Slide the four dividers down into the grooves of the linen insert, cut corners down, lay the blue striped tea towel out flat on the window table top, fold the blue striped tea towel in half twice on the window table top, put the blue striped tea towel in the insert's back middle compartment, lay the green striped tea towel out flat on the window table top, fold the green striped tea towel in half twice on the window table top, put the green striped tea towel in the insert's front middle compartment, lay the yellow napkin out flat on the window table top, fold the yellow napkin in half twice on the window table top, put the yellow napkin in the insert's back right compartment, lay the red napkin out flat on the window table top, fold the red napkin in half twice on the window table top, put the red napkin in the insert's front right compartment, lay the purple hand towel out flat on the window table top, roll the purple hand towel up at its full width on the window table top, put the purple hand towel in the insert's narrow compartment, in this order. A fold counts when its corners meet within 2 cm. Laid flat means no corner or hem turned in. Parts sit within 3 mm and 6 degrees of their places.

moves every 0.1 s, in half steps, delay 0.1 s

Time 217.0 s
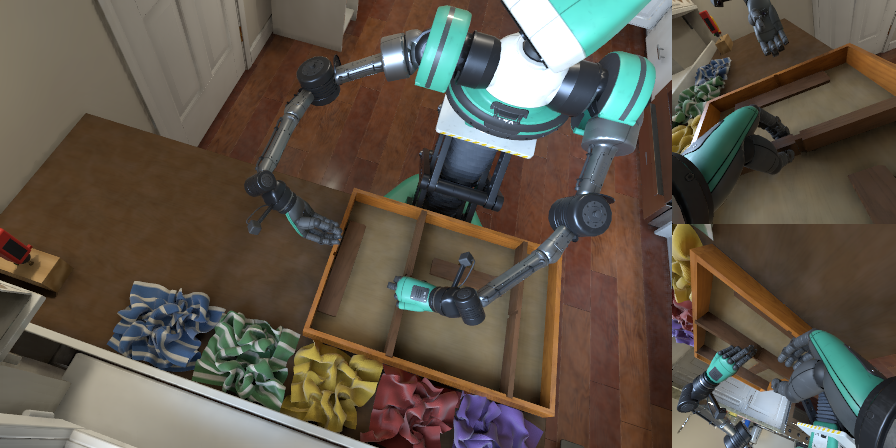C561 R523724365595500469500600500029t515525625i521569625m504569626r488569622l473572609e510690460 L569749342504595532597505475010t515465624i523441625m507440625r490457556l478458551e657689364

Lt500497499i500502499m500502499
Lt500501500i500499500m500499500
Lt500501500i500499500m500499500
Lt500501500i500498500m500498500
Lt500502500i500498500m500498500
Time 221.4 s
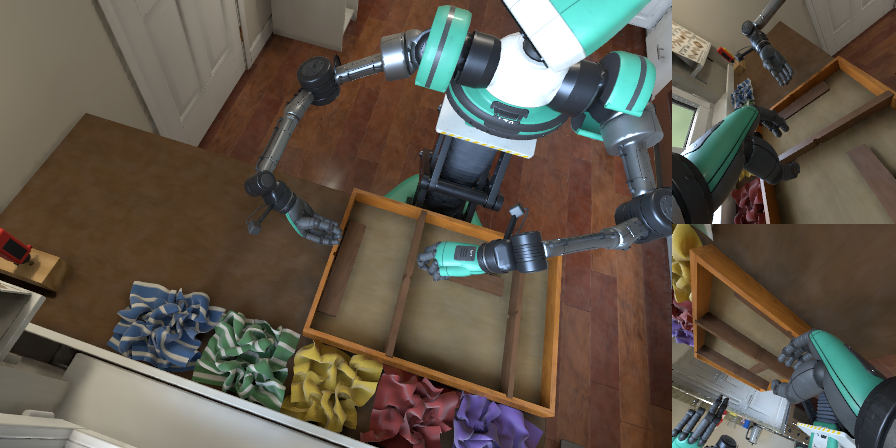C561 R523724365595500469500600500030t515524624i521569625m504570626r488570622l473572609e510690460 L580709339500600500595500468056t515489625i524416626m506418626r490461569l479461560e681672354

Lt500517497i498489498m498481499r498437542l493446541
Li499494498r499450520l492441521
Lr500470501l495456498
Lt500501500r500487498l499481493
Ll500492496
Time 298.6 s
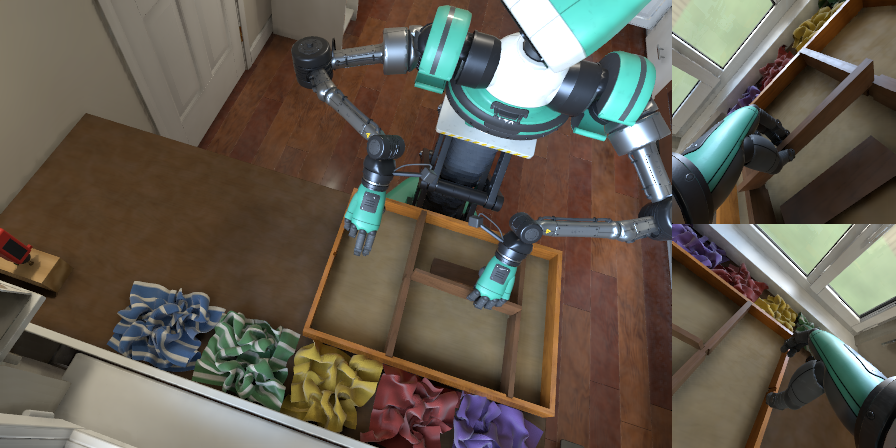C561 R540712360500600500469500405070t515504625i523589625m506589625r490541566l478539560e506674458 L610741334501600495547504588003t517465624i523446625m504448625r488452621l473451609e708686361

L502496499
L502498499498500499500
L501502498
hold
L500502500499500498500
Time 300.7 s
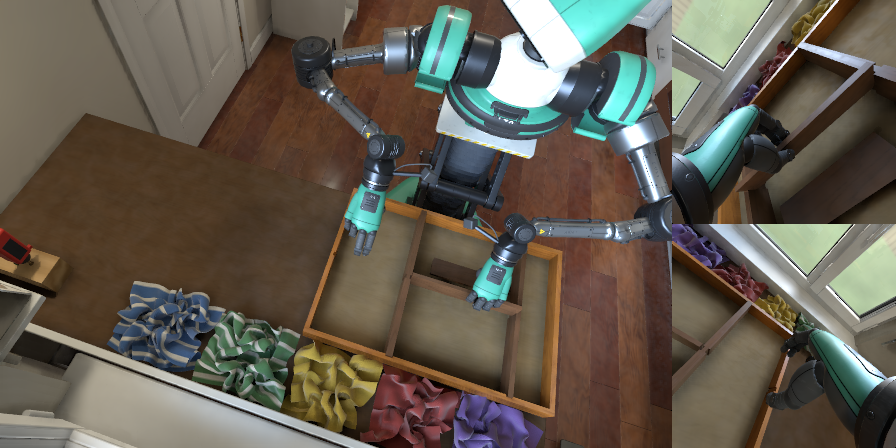C561 R540712360500600500469500405070t515504625i523589625m506589625r490541566l478539560e506674458 L610743333505600493547504588003t516465624i523446626m504448625r488451620l473451609e705687361

L498502499
L499504502
L499506502
L499506502
L499506502
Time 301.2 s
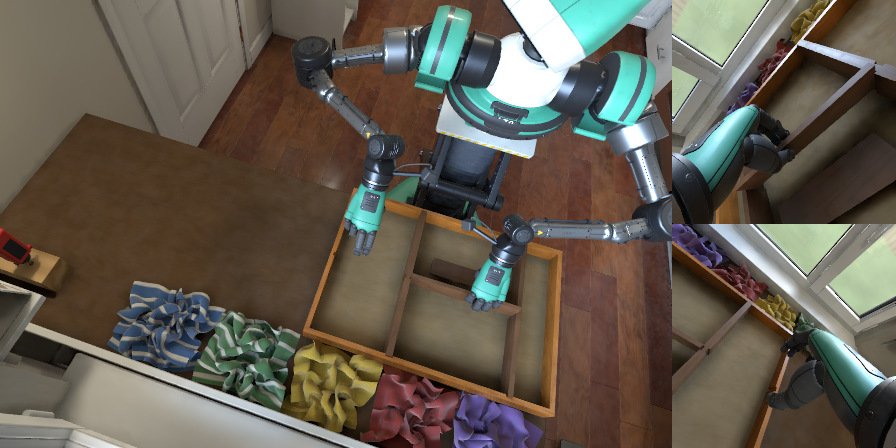C561 R540712360500600500469500405070t515504625i523589625m506589625r490541566l478539560e506674458 L610744333506600494546503589003t516465624i523447626m504448625r488451620l473451609e705687361

L502504501
L502504501
L500506500
L500506500
L500506500
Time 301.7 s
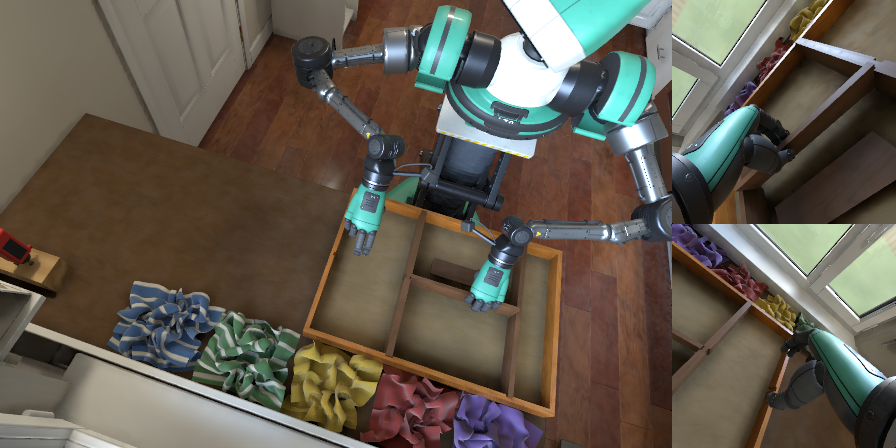C561 R540712360500600500469500405070t515504625i523589625m506589625r490541566l478539560e506674458 L610746333506600494546503589003t516465624i523447626m504448625r488451620l473451609e704688361

L500506500
L500506500
L500506500
L500506500
L499506502
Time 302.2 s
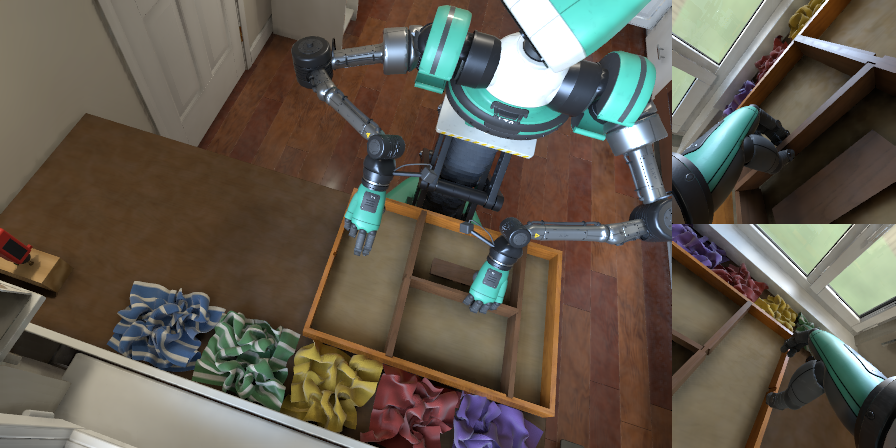C561 R540712360500600500469500405070t515504625i523589625m506589625r490541566l478539560e506674458 L610748333506600494546503589003t516465624i523447626m504448625r488451620l473451609e704689361

L499506502
L499506502
L500506500
L500508500
L502510501
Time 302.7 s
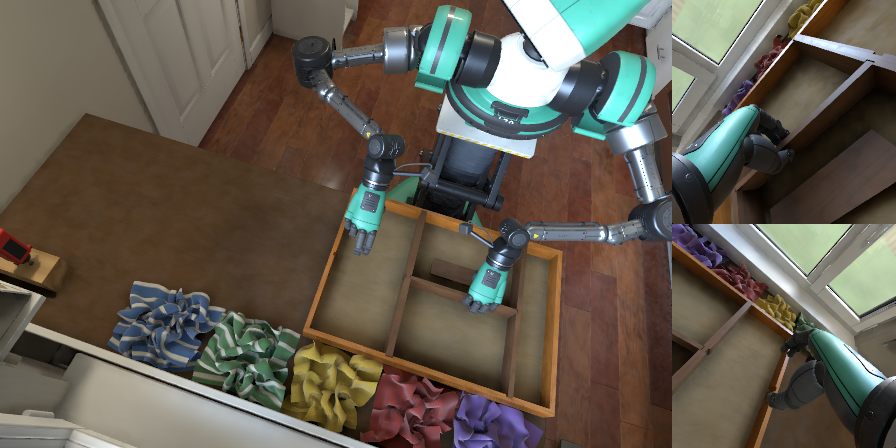C561 R540712360500600500469500405070t515504625i523589625m506589625r490541566l478539560e506674458 L610749333506600494546503589003t516465624i523447626m504448625r488451620l473451609e704689361

L501510502t498470486i497519490r501504498
hold
hold
Lm501505498l498499500
Lt499478491i501515493m500504498r501503498l499500500
L502504499t500492498i501505498m500501499r500501499
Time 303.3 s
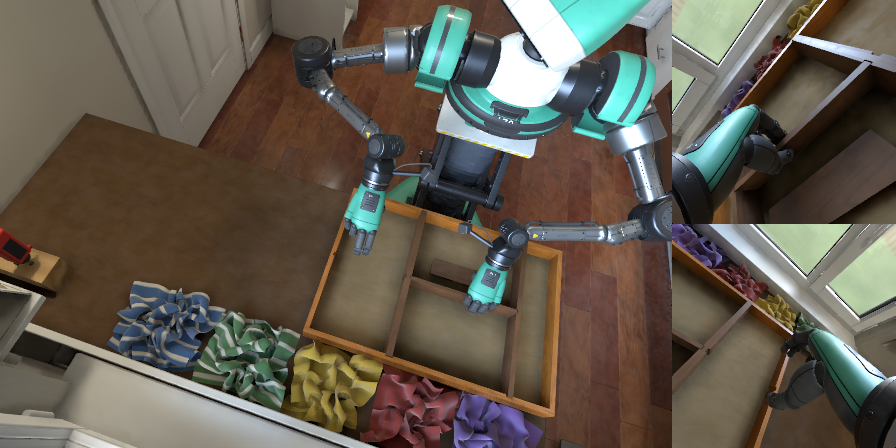C561 R540712360500600500469500405070t515504625i523589625m506589625r490541566l478539560e506674458 L610749333506600494547503588003t514465624i519446625m504447625r488450620l473451609e704689361

L502498499t500501500i499500500m499500500r500499500l501500500
Lt499501500i499499500m500499500l501499500e499492498
Lt499501500i499499500m500498500r500498500l501498500
Lt500502500i499498500m500497500r500498500l500497500
L500498500t500505500i499494500m500493500r500493500l500495500
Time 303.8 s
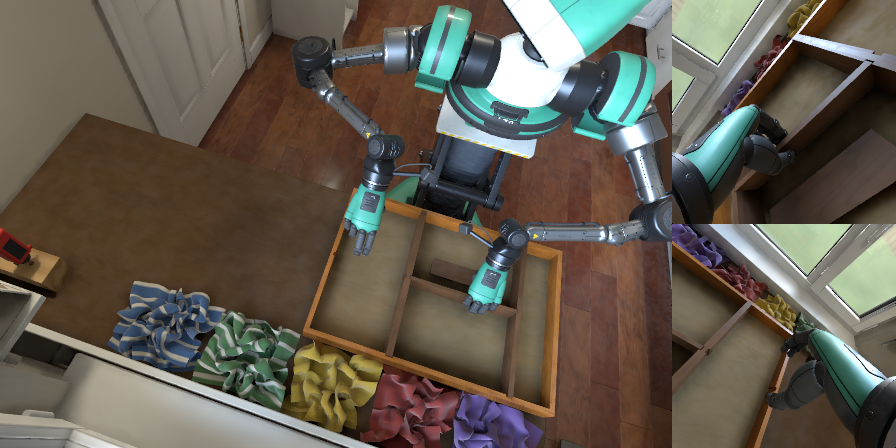C561 R540712360500600500469500405070t515504625i523589625m506589625r490541566l478539560e506674458 L610749333506600494547503588007t515467624i520444626m504446625r488448620l473450609e704688361

Lt500510500i500488500m500488500r500485501l499482500
Lt500513500i501485500m500488499r499481501l498480501
Lt500515500i502483500m500486500r499480501l500479500
Lt501516500i501483500m500485500r500487501l499480500
Li501487500m500484501r500487500l501487500
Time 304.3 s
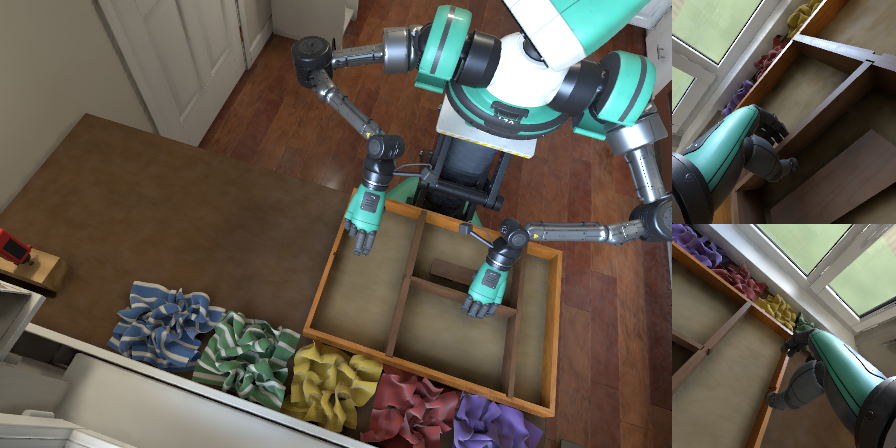C561 R540712360500600500469500405070t515504625i523589625m506589625r490541566l478539560e506674458 L610749333506600494546503588038t514482624i520427626m504430625r487427622l471427610e704688361

Lm500489500r500491500l502494500
Lt500502500l501497499
Ll500497499
hold
L499490502l500499500
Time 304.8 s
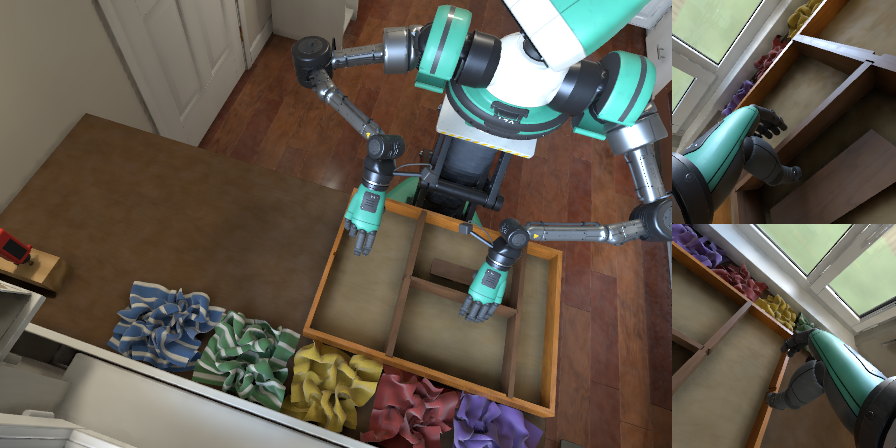C561 R540712360500600500469500405070t515504625i523589625m506589625r490541566l478539560e506674458 L610748333506600494546503588064t515493624i521414626m504414625r487413622l473412609e704688361

L499482502
L499470502
L499464504
L503458511502498501500
L507458521501496502500
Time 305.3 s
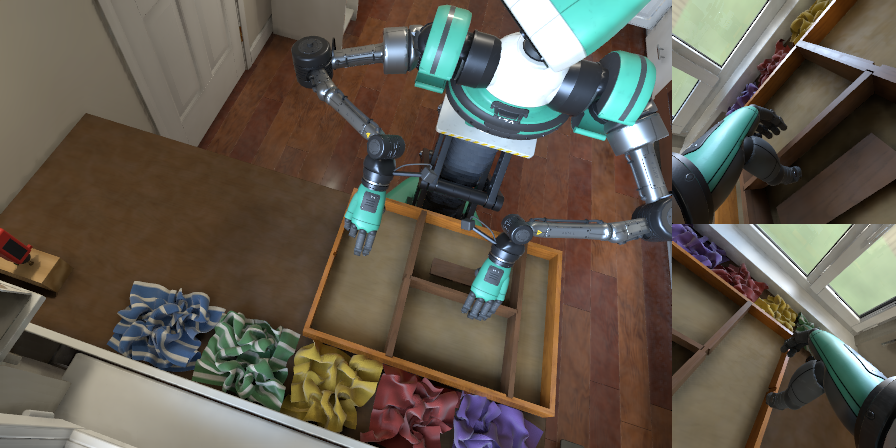C561 R540712360500600500469500405070t515504625i523589625m506589625r490541566l478539560e506674458 L610743334506600494546503589064t515493625i521414626m504414625r487413622l472411609e704687361

L514472531501492502500
L520486541503488505500
L524498546505488505500e519500507
L524500548505488505500
L524504546505488504500
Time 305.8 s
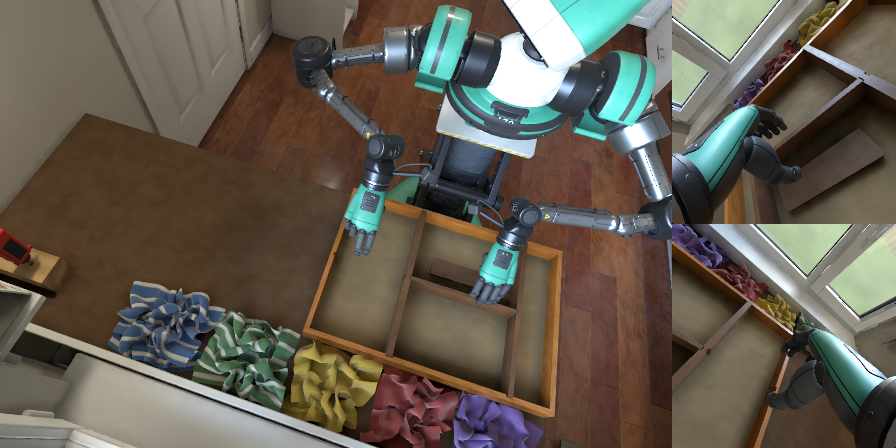C561 R540712360500600500469500405070t515504625i523589625m506589625r490541566l478539560e506674458 L613737342503600496540503592064t515493625i521414626m504414625r487413622l472411609e708686362

L521508543505488504500
L515518529
L508528515502496501500
L503528505
L500520500500500500500
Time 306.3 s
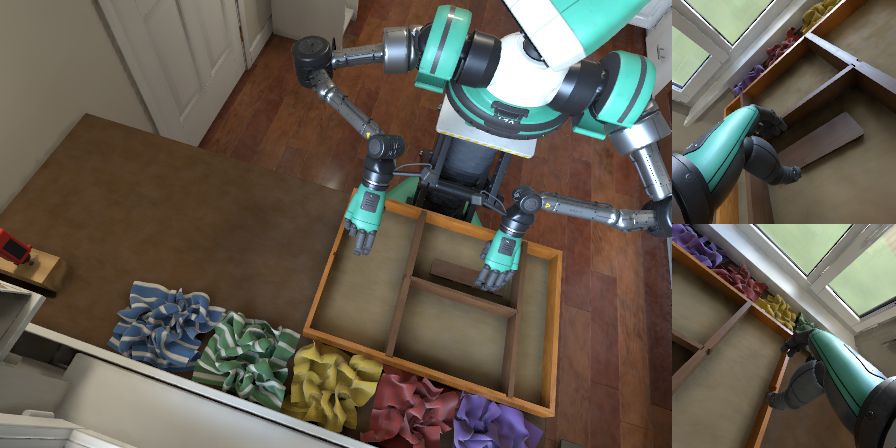C561 R540712360500600500469500405070t515504625i523589625m506589625r490541566l478539560e506674458 L618741351500600499532501595064t515493625i521414626m504414625r487413622l472411609e711688364

hold
L500502500
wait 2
Ri500501500
Rt500496500i500505501m500503500r500498505l501499501
Rt500490500i499511501m499509501r499500525l501497515
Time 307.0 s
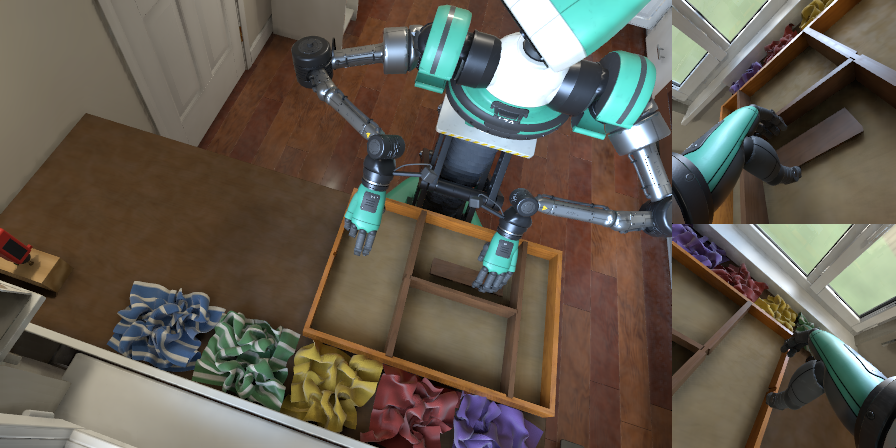C561 R540712360500600500469500405070t515504625i523590625m506589625r490540566l479539560e506674458 L618743351500600499532501595064t515493625i521414626m504414625r487413622l472411609e711690364

Rt500486499i498511500m498514500r498527550l499510538
Rt501488499i498510498m498513500r498555548l494544545
Rr498562525l492565524
Rt500497499r499540504l495548504
Rr500517498l499520495
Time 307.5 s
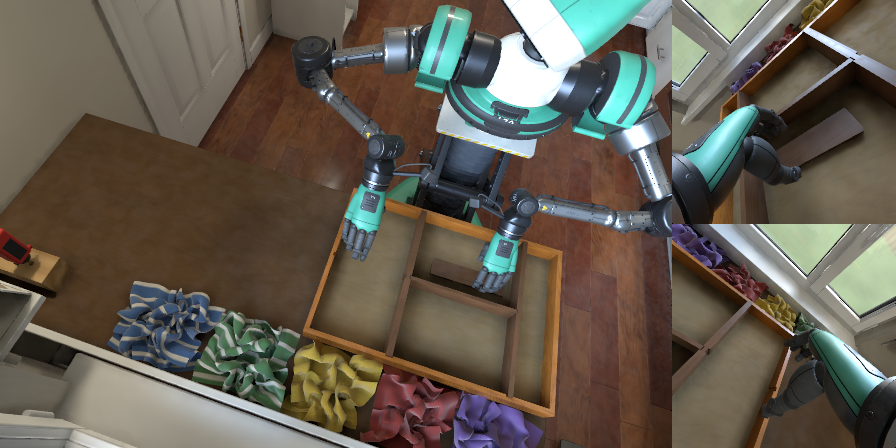C561 R540712360500600500469500405096t515488623i521605625m504606626r487601623l472597606e506674458 L618743351500600499532501595064t515493625i521414626m504414625r487413622l472411609e711690364

Rl500508496
hold
Rr500501500
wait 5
L500502500
L500506500
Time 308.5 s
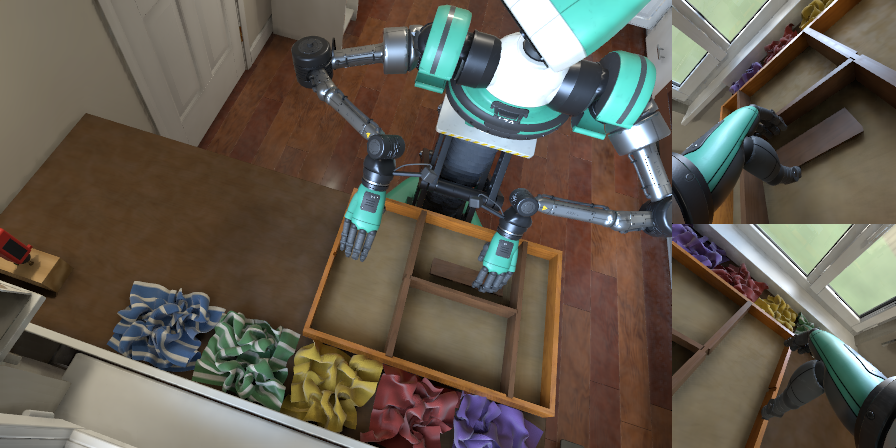C561 R540712360500600500469500405096t515487623i521605624m504606626r488607622l472605602e506674458 L618743351500600499532501595064t515493625i521414626m504414625r487413622l472411609e711690364

L500508500
L500510500
L502512501
L501512502
L500512500
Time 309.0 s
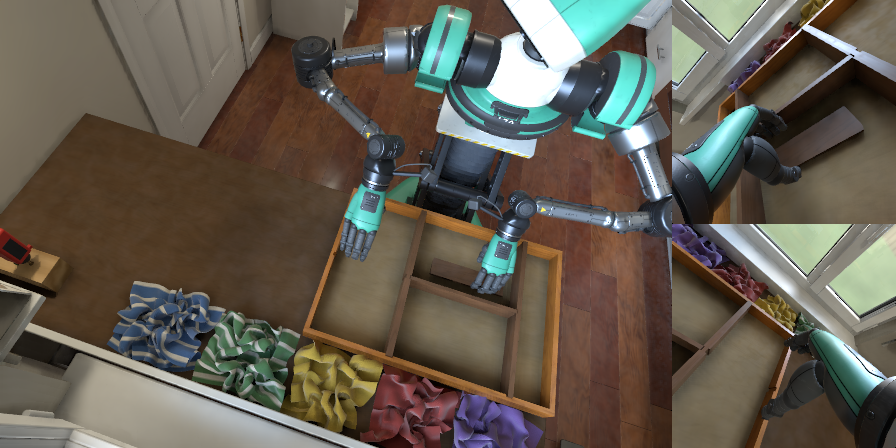C561 R540712360500600500469500405096t515487623i521605624m504606626r488607622l472605602e506674458 L618746351500600499532501595064t515493625i521414626m504414625r487413622l472411609e712691365

L500510500
L500510500
L500512500
L498512499e499498498
L498512499
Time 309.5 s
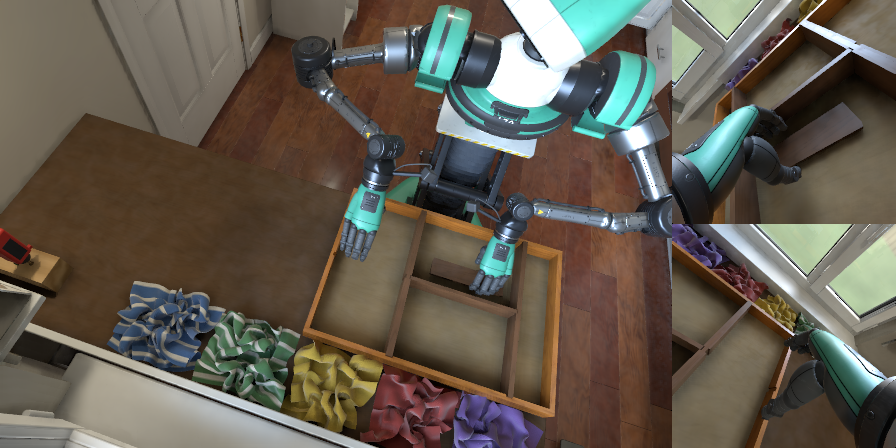C561 R540712360500600500469500405096t515487623i521605624m504606626r488607622l472605602e506674458 L618749351500600499532501595064t515493625i521414626m504414625r487413622l472411609e711692365

L500510500
L502508501
L502504499
hold
L500500500
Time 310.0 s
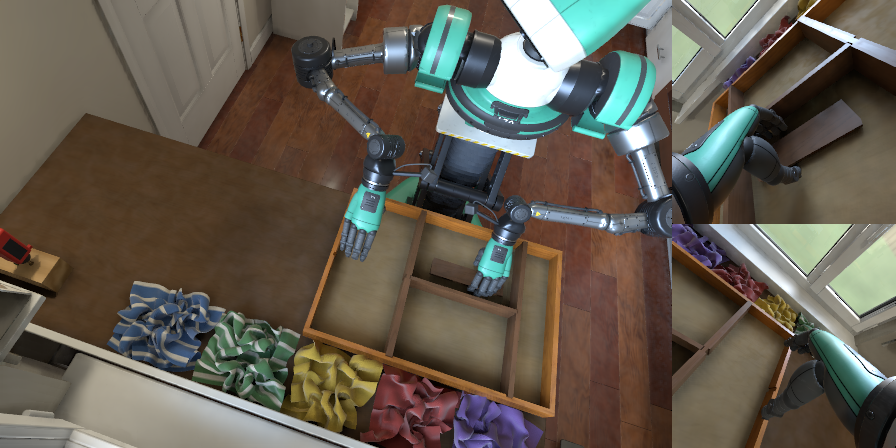C561 R540712360500600500469500405096t515487623i521605624m504606626r488607622l472605602e506674458 L618751351500600499532501595064t515493625i521414626m504414625r487413622l472411609e711692365

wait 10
L500502500
L500504500
L500506500
L499506502
L499506502
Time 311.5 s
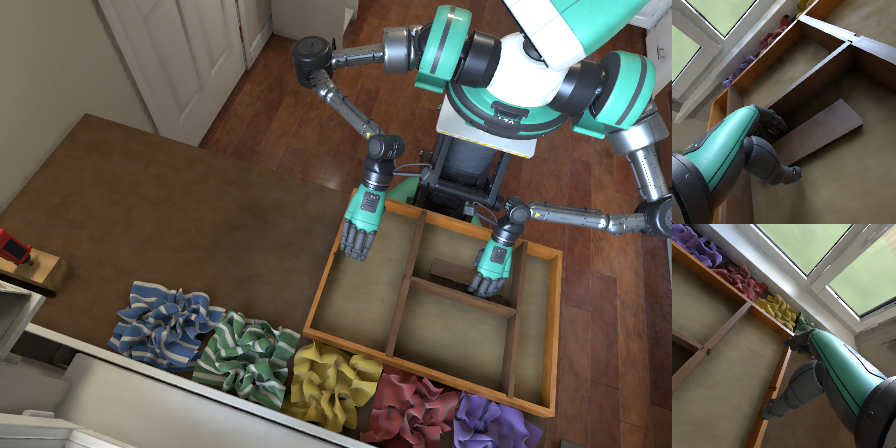C561 R540712360500600500469500405096t515487623i521605624m504606626r488607622l472605602e506674458 L618752351500600499532501595064t515493625i521414626m504414625r487413622l472411609e711692365

L500506500
L500506500
L500506500
L500506500
L500508500
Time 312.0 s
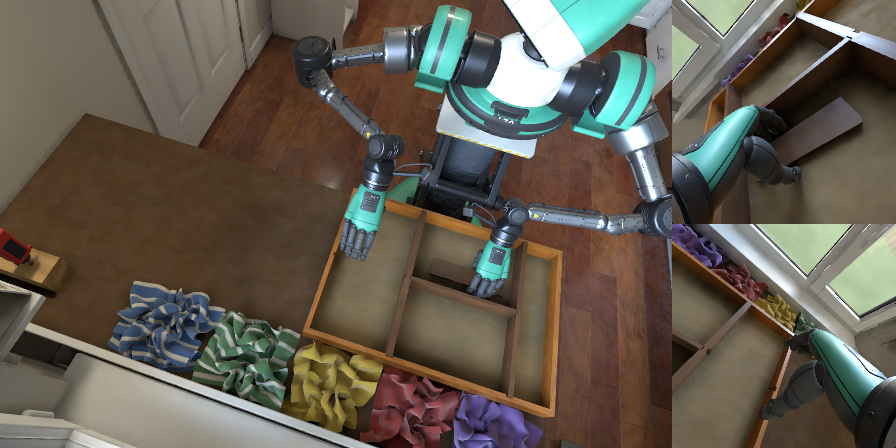C561 R540712360500600500469500405096t515487623i521605624m504606626r488607622l472605602e506674458 L618753351500600499532501595064t515493625i521414626m504414625r487413622l472411609e711693366

L500500500
Lm501499500
L500500500
hold
hold
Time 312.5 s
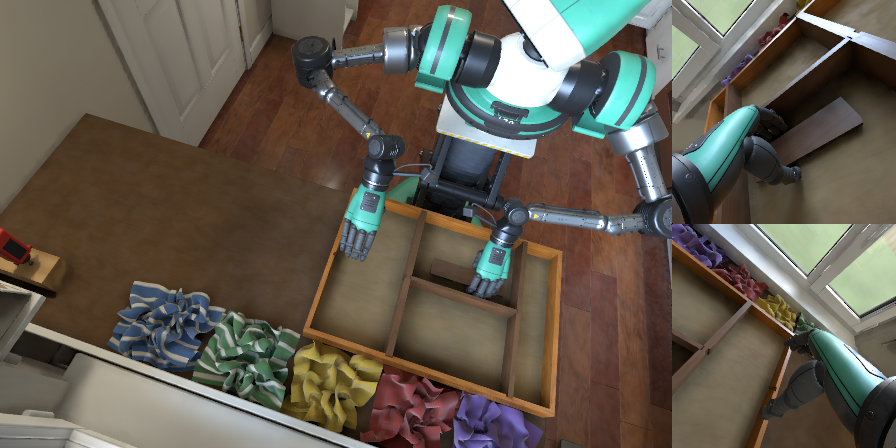C561 R540712360500600500469500405096t515487623i521605624m504606626r488607622l472605602e506674458 L618753351500600499532501595064t515493625i521414626m504413625r487413622l472411609e711693366

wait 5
Ll500501500
Lt500494500i500505500m500506500r500506500l500506500
L502502501t500489500i500511500m500512500r500511500l500512500
Lt500489500i500511500m500512500r500512500l500511500
L500504500t500489500i500506500m500505500r500505500l500504500
Li500506500m500497500r500504500l500503500
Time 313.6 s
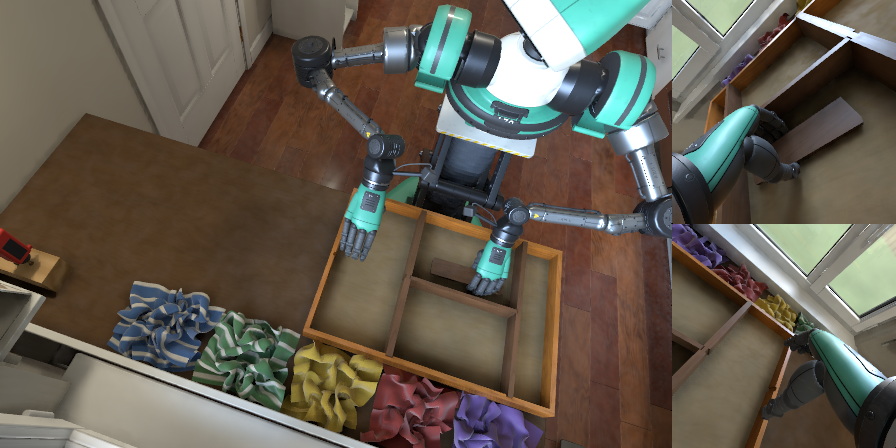C561 R540712360500600500469500405096t515487623i521605624m504606626r488607622l472605602e506674458 L618753351500600499532501595048t515487625i521423626m504424625r487425622l472424609e711693366

Lt501493499i500504499m500502499r500504500l500503500
Lt502480497i500510498m500506499
Lt503468492i500516496m500510498r500505499l500502500
L500502500t503466491r501506498
Lt503465490i499518496m500510498l500503500
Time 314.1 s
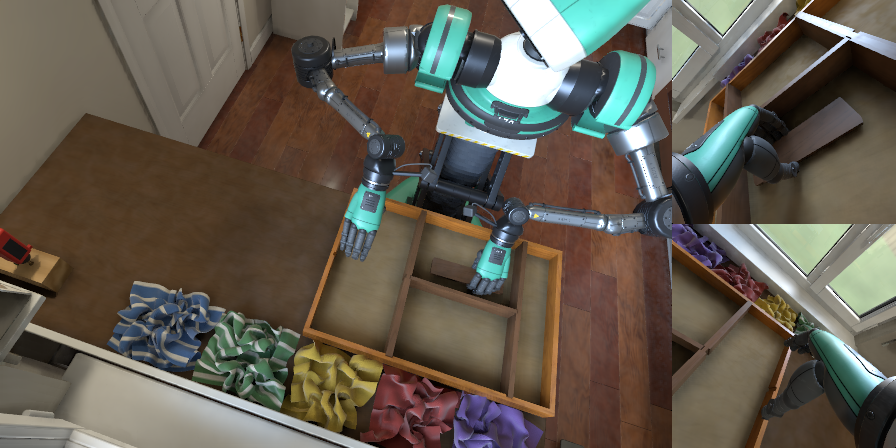C561 R540712360500600500469500405096t515487623i521605624m504606626r488607622l472605602e506674458 L618753351500600499532501595044t515485624i521426625m504426625r487427622l472427609e711693366

Lt503466491l500503500
L500504500t503467491r500504499
Lt502469493i500517497m500509498
Lt502472494i500515497r500503500
Lt502475494i500514497m500508498
Lt501477496i500512498r500503500
Lt501479496m500507498
Li500511498
Lt501479496
Lt501478496i500512498
Lt501475495i500513497m500508498
Lt501474495i500514497
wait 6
L500498500
L500494500
L500488500
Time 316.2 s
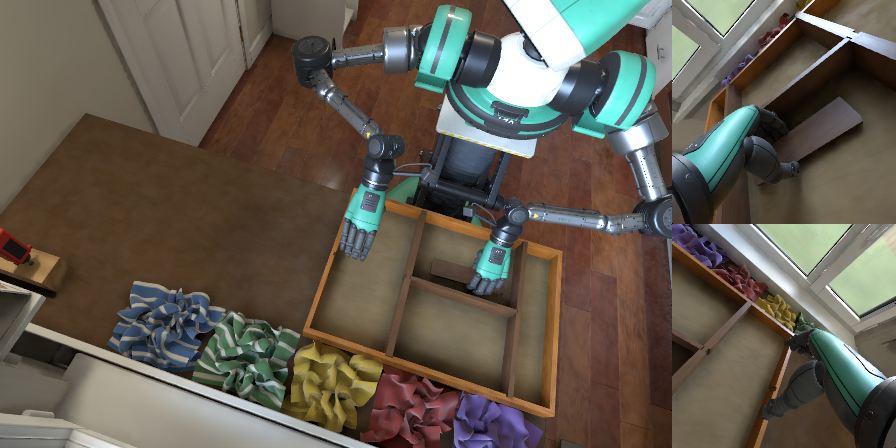C561 R540712360500600500469500405096t515487623i521605624m504606626r488607622l472605602e506674458 L618753351500600499532501595044t515485624i521426625m504426625r487427622l472430609e711693366

L500484500
L502482501
L502482501
L500486500
L500490500
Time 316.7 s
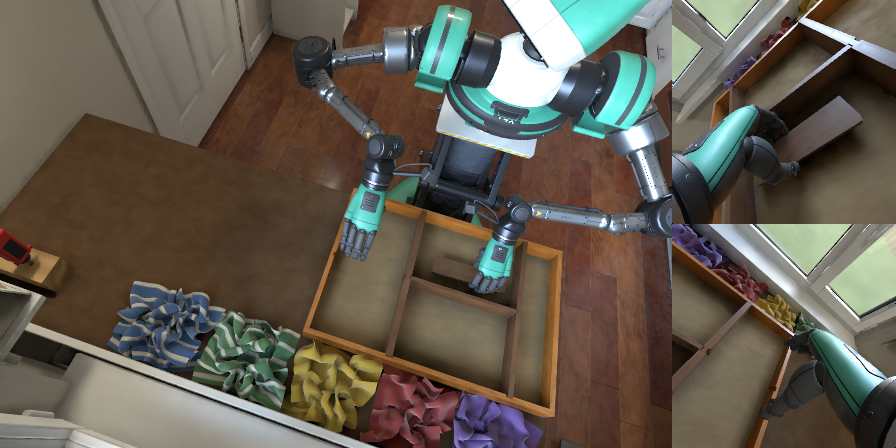C561 R540712360500600500469500405096t515487623i521605624m504606626r488607622l472605602e506674458 L618750351500600499532501595044t515485624i521426625m504426625r487427622l472430609e711692365

L500494500
L500496500
hold
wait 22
Li499513498m501509498r500503499
hold
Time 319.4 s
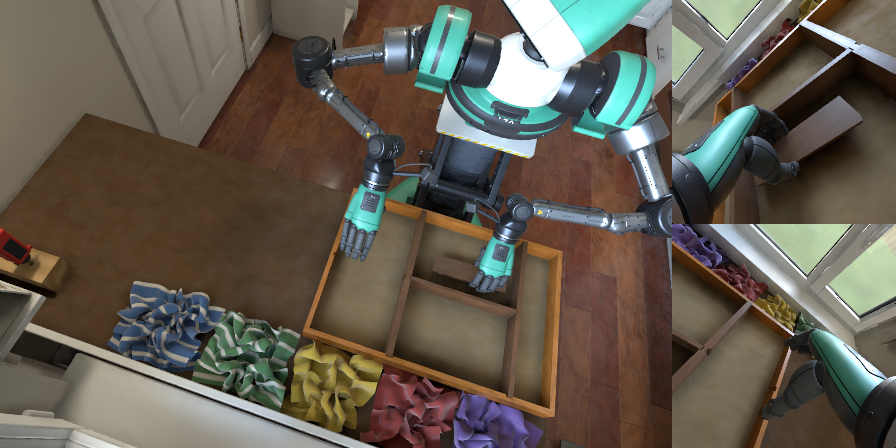C561 R540712360500600500469500405096t515487623i521605624m504606626r488607622l472605602e506674458 L618749351500600499532501595044t515485624i521426625m504426625r487427622l472430609e711691365

hold
hold
Lt500477495r500501500
hold
hold
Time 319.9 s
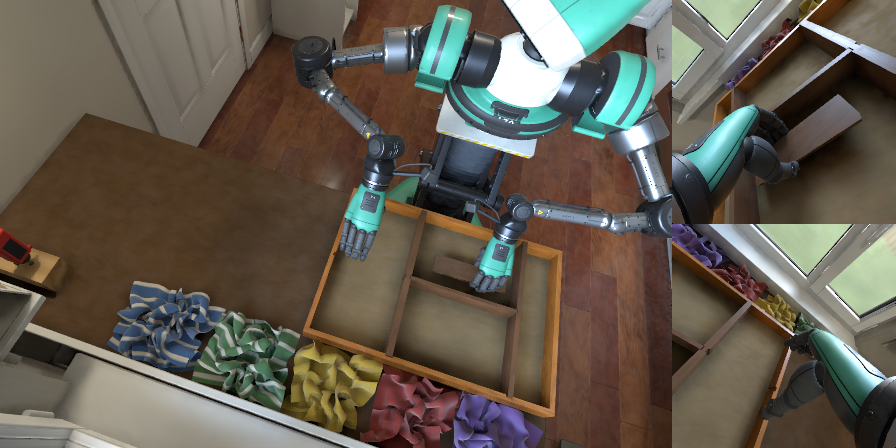C561 R540712360500600500469500405096t515487623i521605624m504606626r488607622l472605602e506674458 L618749351500600499532501595044t515485624i521425626m505425626r487429621l472430609e711691365

Lt500478496m500509497
hold
Lt501479496i499513497
hold
hold
Lt501477496
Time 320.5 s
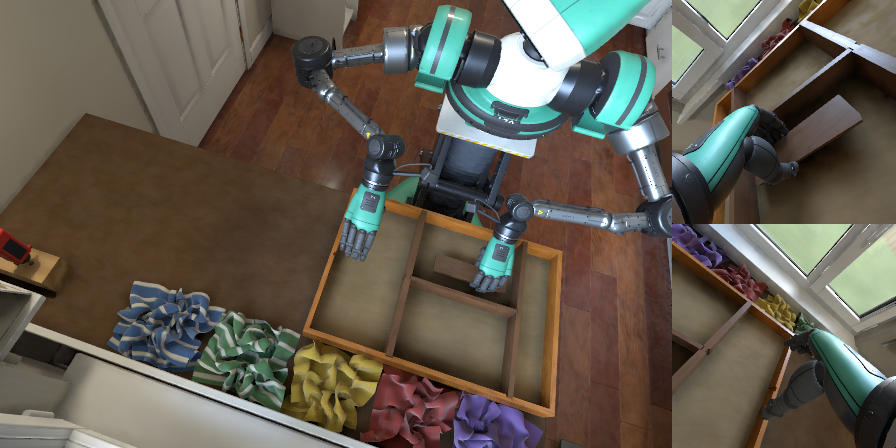C561 R540712360500600500469500405096t515487623i521605624m504606626r488607622l472605602e506674458 L618749351500600499532501595044t514485624i520425625m504425625r487429621l472430609e711691365

Lt502476496m500509497
Lt502476495i500513497
hold
Lm501510497
Lt501475495i500514498
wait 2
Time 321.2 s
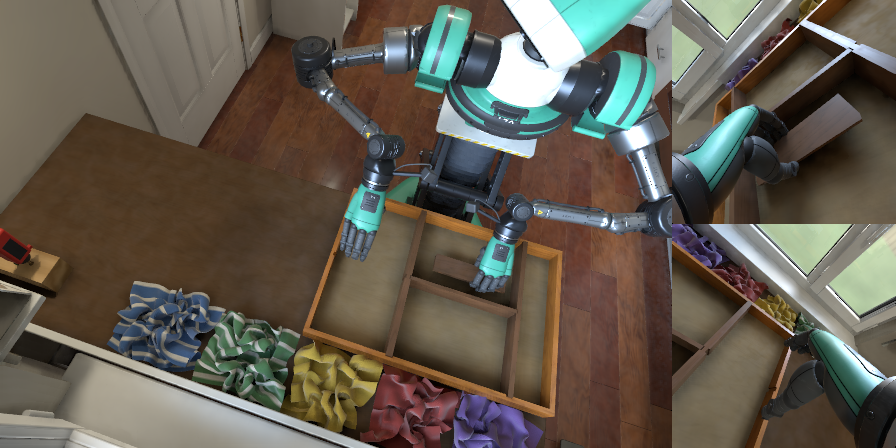C561 R540712360500600500469500405096t515487623i521605624m504606626r488607622l472605602e506674458 L618749351500600499532501595044t515485624i520425625m505425625r487429621l472430609e711691365

hold
hold
Lt501477496i500513497r500500501
hold
hold
Lt501477496m500509497r500501500
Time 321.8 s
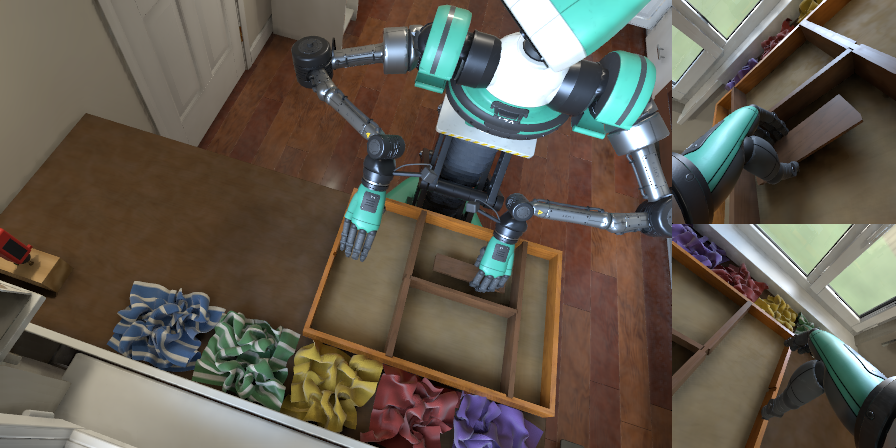C561 R540712360500600500469500405096t515487623i521605624m504606626r488607622l472605602e506674458 L618749351500600499532501595044t515485624i521426626m505426625r487429622l472430609e711691365

R502492499t500511502i500494501m500495500r500494500l500496502 L500492500
R507480496t500517502i500489501m500489500r500489500l500492504 L498480499t502476495r500502500
R513464489t500516501i500490500m500489500r500489500l500492504 L496462499
R519450485t500511500i500493499m500489500r500489500 L497446497
R529438479t500511499i500492499m500489499r500489500l501494503 L495436495495500503500e497474489
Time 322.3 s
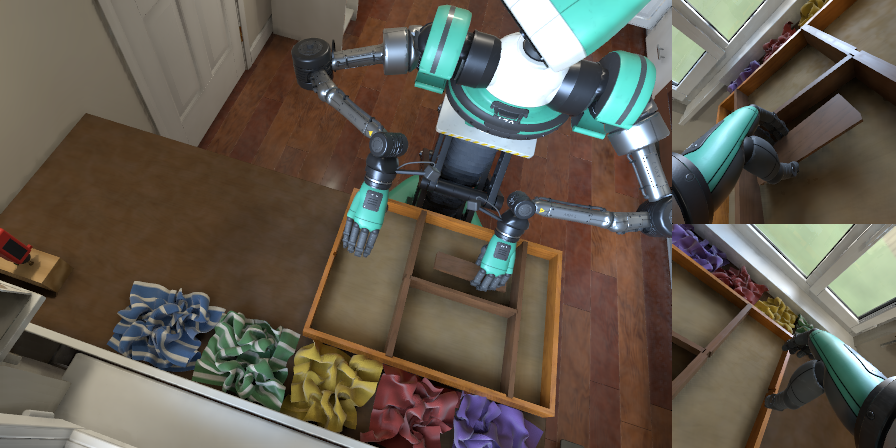C561 R542707358500600500469500405074t515504625i521593626m504595626r488595622l472597606e506674454 L617743351500600499532501595044t515485624i521426626m505426625r487430622l472430609e711690364

R536432475t500506500i500489500m500488500r500489500l501490503 L492428491484500506500
R541436474t500506500i500489500m500489500r500489500l500490502 L488432490477500508500
R540446476t500504500i500495500m500495500r500495500l500493501 L485444487473500509500
R535458479t501500500i500500499m499500500r500497500l500495500 L485458487468500510500
R533466480t500506500i500497500m500498500 L485466487466500511500
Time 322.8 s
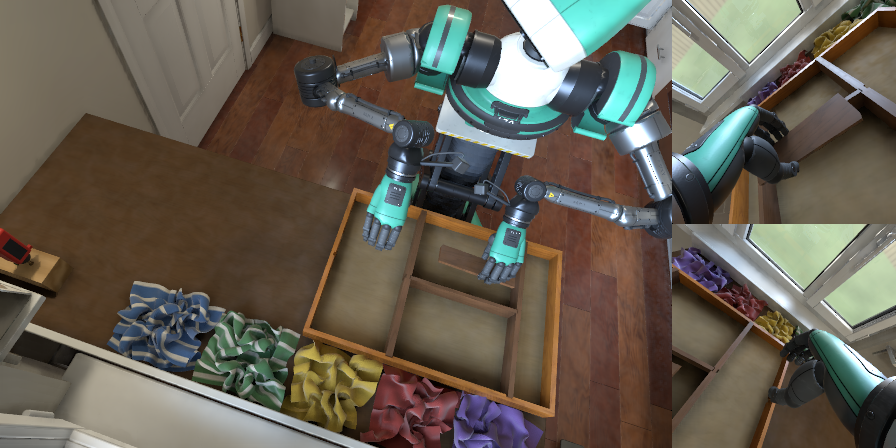C561 R550693353500600500469500405051t515514624i521580626m504580625r488580622l472584609e509674441 L615728348495599485531516594044t515485624i521426626m505426625r487430622l472430609e710686362

R530470482t500501500i500498500m500498500l500499500 L484470489468500512500
R530472482t500504500i500497500r500499500l500499500 L484472489468500510500e487498494
R530472482t500498500i500500501 L484474489468500510500
R531474480i500501500 L485474487468500512500
R531478480t500498500 L484476489468500512500
